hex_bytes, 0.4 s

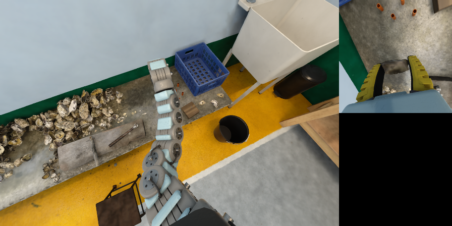R -77 696 485, -3 99 17, 45 16 -88, 61. Base. Camera 902, 0 93 36, 100 0 0

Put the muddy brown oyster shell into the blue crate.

80080080080080080066D80A1CA7FB
